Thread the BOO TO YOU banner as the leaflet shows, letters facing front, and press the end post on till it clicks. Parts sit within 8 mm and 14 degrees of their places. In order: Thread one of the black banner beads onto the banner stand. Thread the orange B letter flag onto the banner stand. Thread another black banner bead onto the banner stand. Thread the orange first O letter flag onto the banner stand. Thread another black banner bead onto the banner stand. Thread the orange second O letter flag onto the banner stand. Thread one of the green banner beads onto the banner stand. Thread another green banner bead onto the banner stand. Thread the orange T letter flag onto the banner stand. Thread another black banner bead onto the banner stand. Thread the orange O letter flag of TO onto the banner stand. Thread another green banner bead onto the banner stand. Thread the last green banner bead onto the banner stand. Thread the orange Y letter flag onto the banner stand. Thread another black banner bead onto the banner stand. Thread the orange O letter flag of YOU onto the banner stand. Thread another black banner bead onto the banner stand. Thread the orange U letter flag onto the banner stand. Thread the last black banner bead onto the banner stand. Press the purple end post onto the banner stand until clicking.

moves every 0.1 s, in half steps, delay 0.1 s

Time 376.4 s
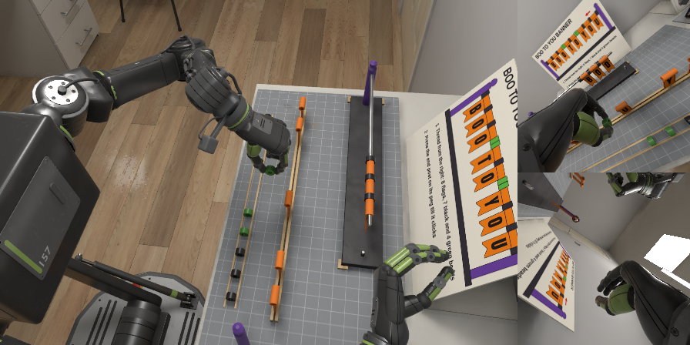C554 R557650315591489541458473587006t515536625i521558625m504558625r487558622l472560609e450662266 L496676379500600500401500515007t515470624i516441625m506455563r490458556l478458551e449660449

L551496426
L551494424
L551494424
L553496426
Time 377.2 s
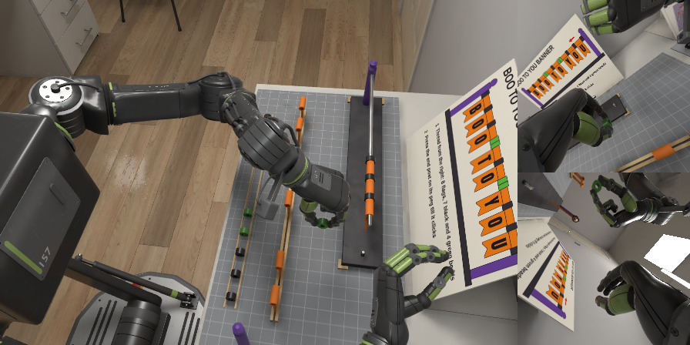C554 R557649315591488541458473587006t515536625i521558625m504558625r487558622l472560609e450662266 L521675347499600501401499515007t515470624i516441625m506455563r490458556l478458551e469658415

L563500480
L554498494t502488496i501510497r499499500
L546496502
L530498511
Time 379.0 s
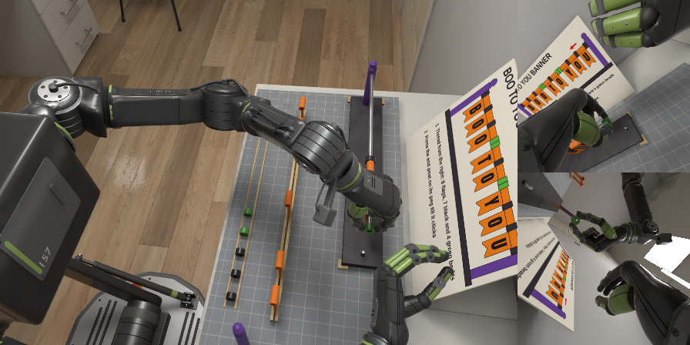C554 R557649315591488541458473587006t515536624i521558625m504558625r487558622l472560609e450662266 L540675346500600500401500515006t516469624i516440626m506455563r490457556l478458551e472654407

L498498508
L498496506
L498496508
L497498514
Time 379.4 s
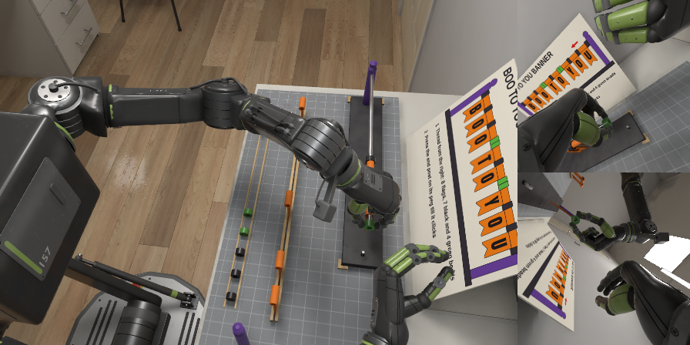C554 R557649315591488541458473587006t515536624i521558625m504558625r487558622l472560609e450662266 L540675347500600500401500515006t516469624i516440626m506455563r490457556l478458551e471655408

L499498518
L501498518
L501498516
L500498512
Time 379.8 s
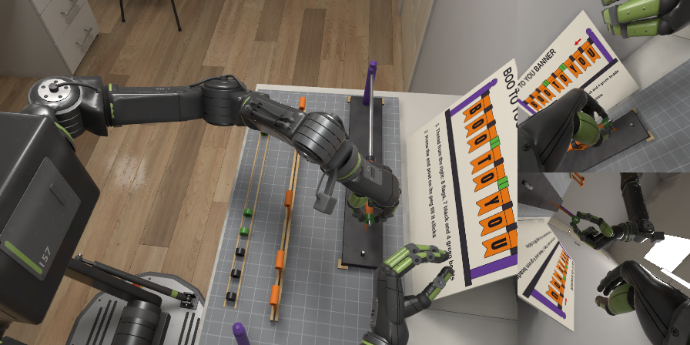C554 R557649315591488541458473587006t515536624i521558625m504558625r487558622l472560609e450662266 L541675351500600500401500515006t516469624i516440626m506455563r490457556l478458551e471655410

L498498508
L498498506
L498496504
L498496502
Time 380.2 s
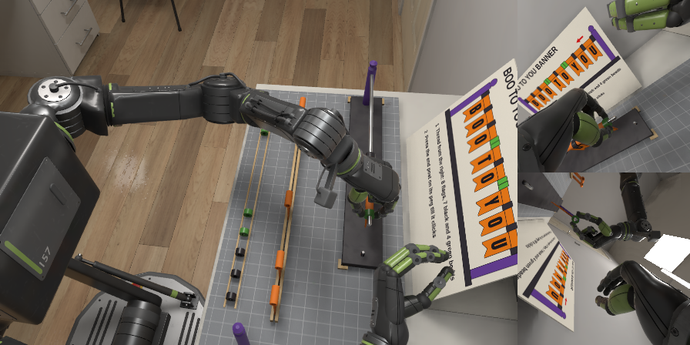C554 R557649315591488541458473587006t515536624i521558625m504558625r487558622l472560609e450662266 L541675353500600500401500515006t516469624i516440626m506455563r490457556l478458551e470655412

hold
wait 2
Lt500492498i501509497
Lt500497499i500503499
Lt500501500i500499500
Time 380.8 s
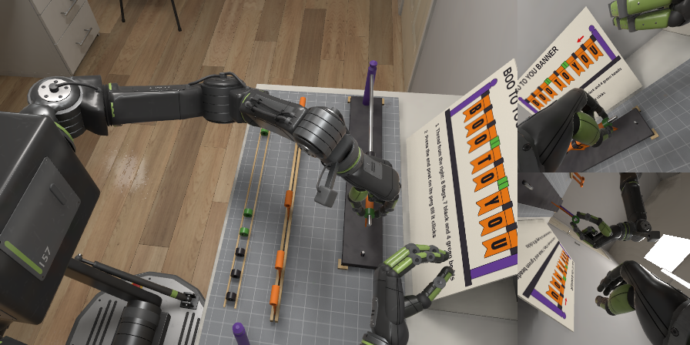C554 R557649315591488541458473587006t515536624i521558625m504558625r487558622l472560609e450662266 L541675354500600500401500515006t516469624i516440626m506455563r490457556l478458551e470655412

Lt500503500i500497500
Lt500505500i499495500
Lt500508500i499490499m500502503r500502503l500500503
Lt500504501i500493500m500501503r501503504l500501503
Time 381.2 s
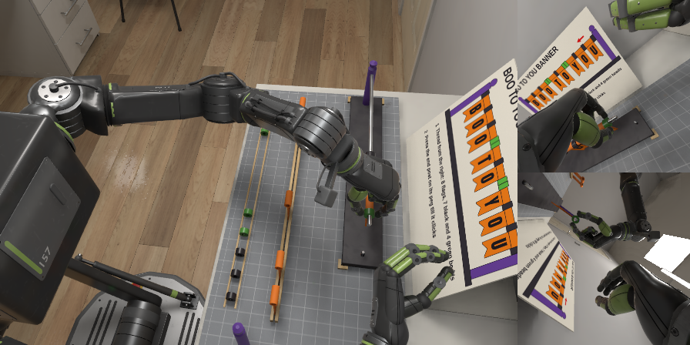C554 R557649315591488541458473587006t515536624i521558625m504558625r487558622l472560609e450662266 L541675354500600500401500515011t515472624i515437626m506455563r490457556l478458551e470655412

Lm500501507r500500505l501502506
Lt500499500m500500506r500500503l501501503
L498492500i500501500m500500503l500500503
L498484500m500500502r500500502l500500502
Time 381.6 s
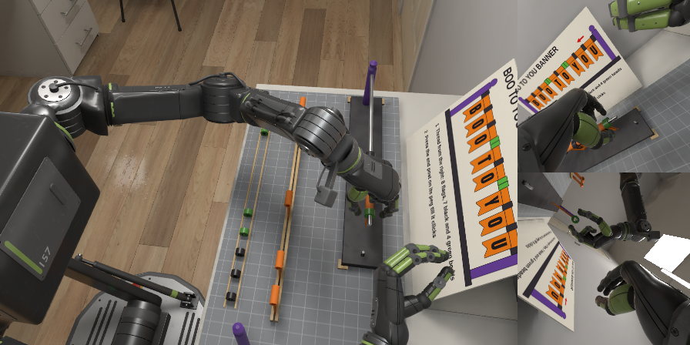C554 R557649315591488541458473587006t515536625i521558625m504558625r487558622l472560609e450662266 L541675354500600500401500515018t515476625i515430626m506457570r490459561l479460556e470655412

L496474500m500500502r500500502
L496468502r500500502e504478498
L492462510m500500502r500500502l500500501
L485462519m500500502
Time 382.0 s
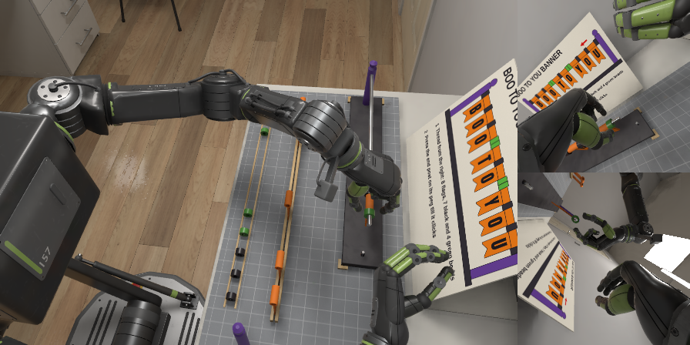C554 R557649315591488541458473587006t515536624i521558625m504558625r487558622l472560609e450662266 L541671354500600500401500515017t515476624i515430626m506457572r490459564l478460558e471652412

L473474535
L460490553r500501501l501501501
L451502566
L449506574
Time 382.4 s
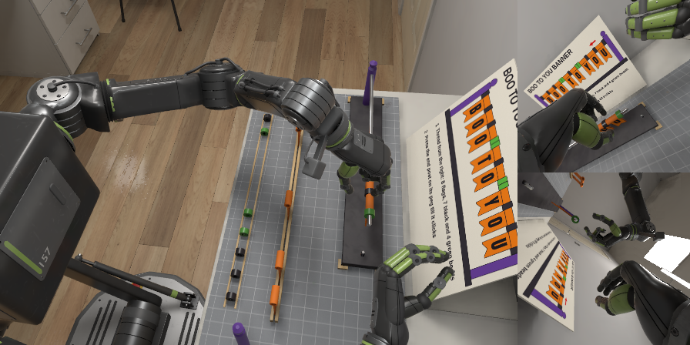C554 R557650315591488541458473587006t515536624i521558625m504558625r487558622l472560609e450662266 L536665361501600500401501515017t515476624i515430626m506457574r490459565l478461559e469651420

L445504574
L443504574
L445504574
L447506574
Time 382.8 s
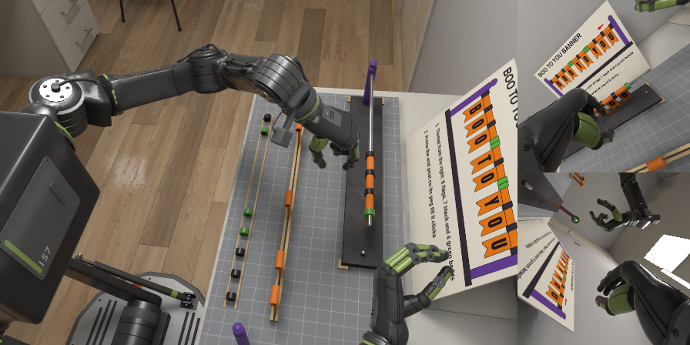C554 R557649315591489541458473587006t515536624i521558625m504558625r487558622l472560609e450662266 L524667378501600500401501515017t515476624i515431626m506457574r490460566l479461560e460655437

L447506574e441496570
L447506572
L447506574
L447506576
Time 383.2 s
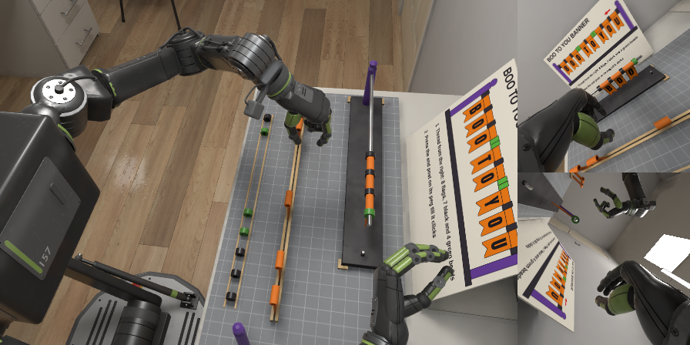C554 R557650315591489541458473587006t515536624i521558625m504558625r487558622l472560609e450662266 L513669395501600500401501515017t515476624i515431626m506457574r490460566l479461560e447655453

L449506574
L449504574
L447504574
L445508570
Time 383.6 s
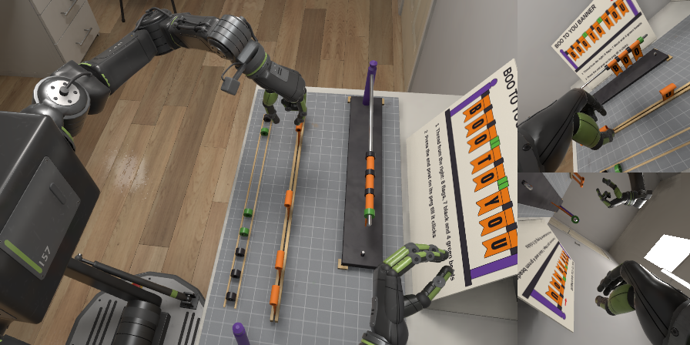C554 R557649315591489541458473587006t515536625i521558625m504558625r487558622l472560609e450662266 L502671412500600500401501515017t515476624i515431626m506457574r490460566l479461560e427649467

L449520566
L458538560
L470558543
L483572525
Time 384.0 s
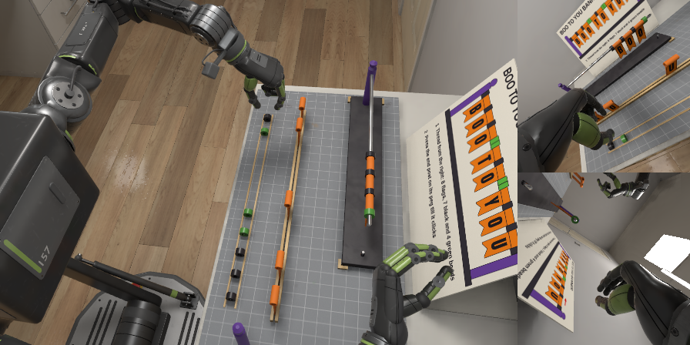C554 R557649315591488541458473587006t515536624i521558625m504558625r487558622l472560609e450662266 L492676427500600500401500515017t515476624i515431626m506457574r490460566l479461560e404631473

L494572512
L498566504
L496556500
L496544500
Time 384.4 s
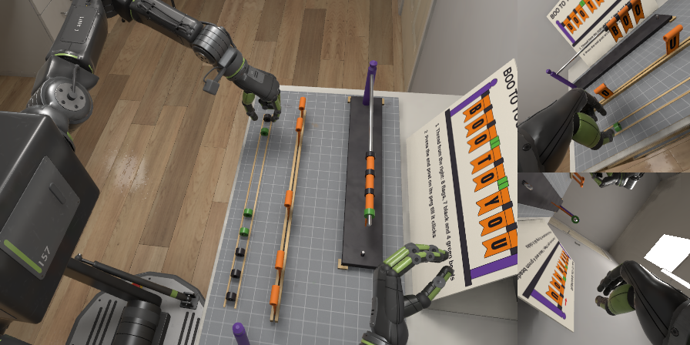C554 R557649315591489541458473587006t515536624i521558625m504558625r487558622l472560609e450662267 L490692431500600500401500515017t515476624i515431626m506457574r490460566l479461560e401628473

L496532500
L496524498
L498516498
L498508498
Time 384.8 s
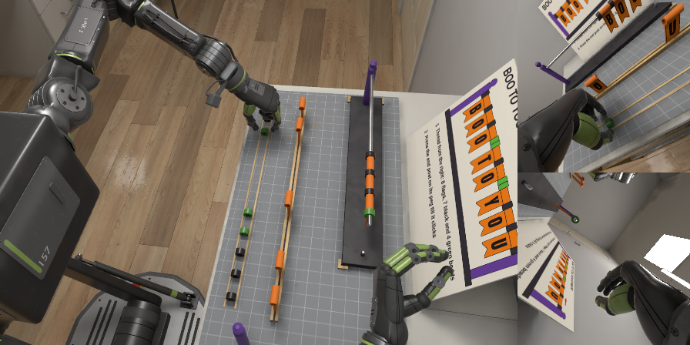C554 R557649315591489541458473587006t515536624i521558625m504558625r487558622l472560609e450662266 L490700431500600500401500515017t515476624i515431626m506457574r490460566l479461560e403630473

hold
hold
hold
Lt500496500i500506500
hold
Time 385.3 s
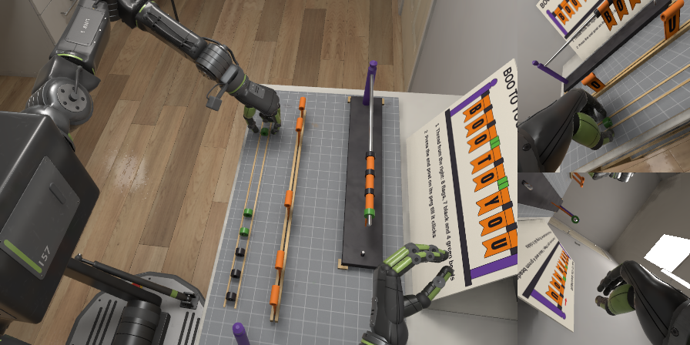C554 R557649315591489541458473587006t515536625i521558625m504558625r487558622l472560609e450662266 L490702431500600500401500515017t515476624i515431626m506457574r490460566l479461560e403630473

Lt500496500i500506500
Lt499496500i500506500
Li500506500
Lt500497500i501506500
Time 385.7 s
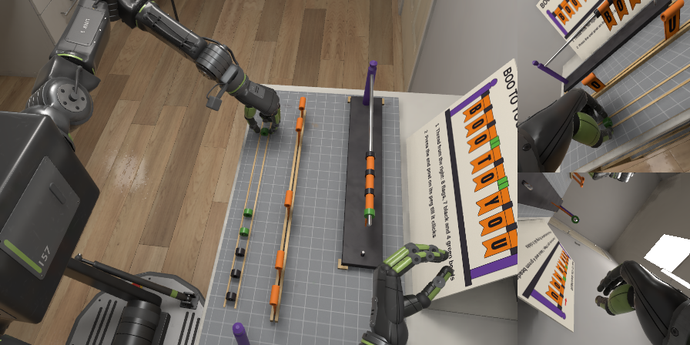C554 R557649315591489541458473587006t515536624i521558625m504558625r487558622l472560609e450662266 L490702431500600500401500515009t515471624i515438626m506457574r490460566l479461560e403630473

Li501504499
Lt501493498i501507497m500500498r500500498l500499498
Lt502489497i502511496m500500497r500500497l500500497
Lt501488496m500500497r500500497l501500497
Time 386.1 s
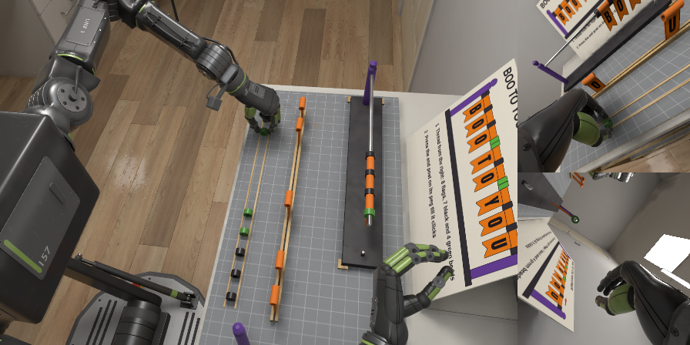C554 R557649315591489541458473587006t515536624i521558625m504558625r487558622l472560609e450662266 L490702431500600500401500515007t515471624i516441626m506457574r490460565l479461559e403630473

Li502512496m500500497r500500497l501500497
Lm500500497r500500497
Lt501489497m500500497r500500497l500500498
Lm500500497r500499497l500500498
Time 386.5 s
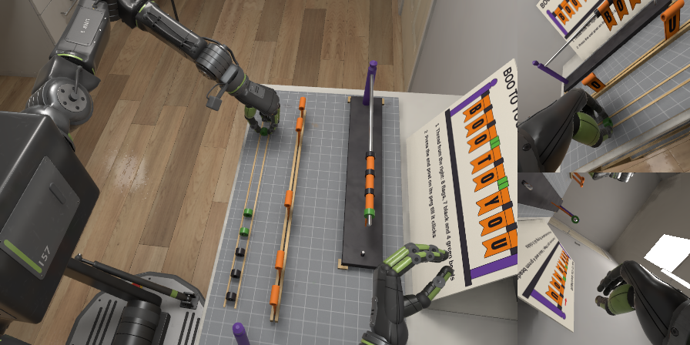C554 R557649315591489541458473587006t515536624i521558625m504558625r487558622l472560609e450662266 L490702431500600500401500515006t515469624i516441626m507456570r490460561l479461556e403630473

hold
L498496498t502489497m500500497r500499497l500499498
L498492498
L498484498m500500497r500499498l500499498
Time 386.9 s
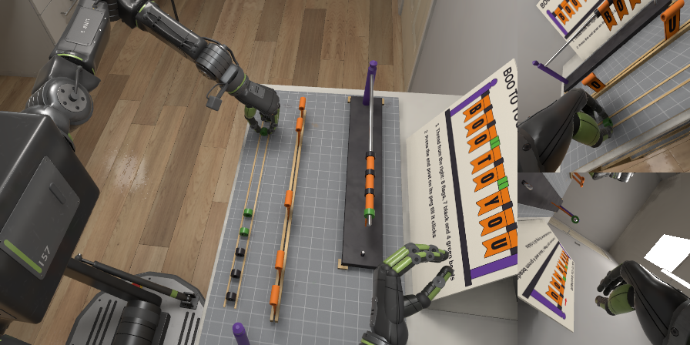C554 R557649315591489541458473587006t515536624i521558625m504558625r487558622l472560609e450662266 L490702431500600500401500515006t515469624i516441626m507456566r490459558l479460553e403630473

L498476500
L498466500
L498458498m500499499r499498499l500499499
L498448498
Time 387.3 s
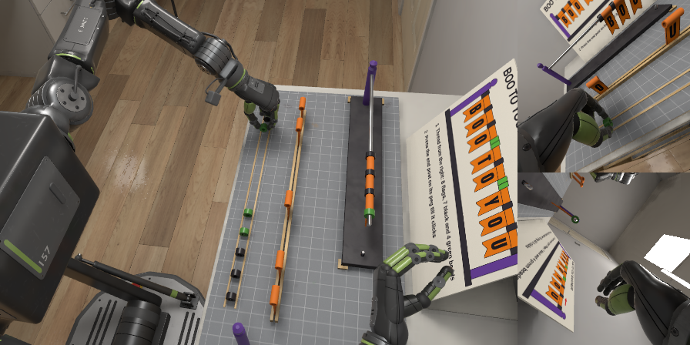C554 R557649315591489541458473587006t515536624i521558625m504558625r487558622l472560609e450662266 L490697432500600500401500515006t515469624i516441626m507456563r490458556l479459551e402629473

L500438496e492502502
L505432484
L509432466
L516446447
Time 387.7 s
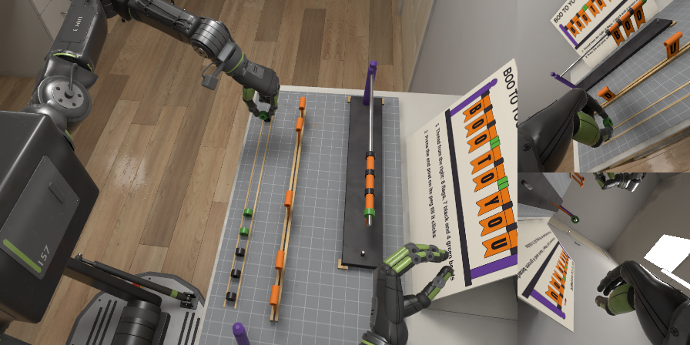C554 R557649315591488541458474587006t515536624i521558625m504558625r487558622l472560609e450661266 L490684430500600500401501515006t516469624i516441626m507455563r490457556l478458551e401629473

L525466427
L531482417
L531490415
L529494415
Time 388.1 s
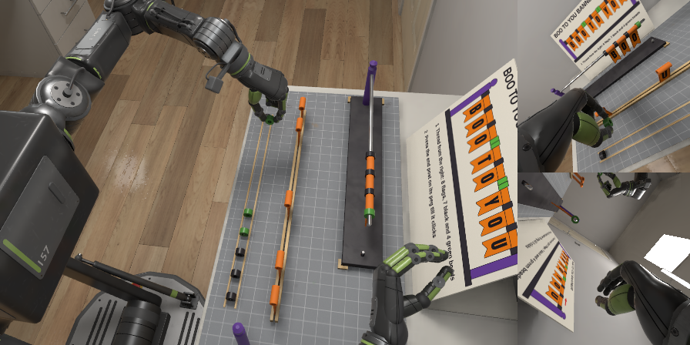C554 R557650315591489541458473587006t515536624i521558625m504558625r487558622l472560609e450661267 L496676416500600500401500515006t516469624i516441626m507455563r490457556l478458551e416642471

L529494417
L529494415
L529494415
L531494415
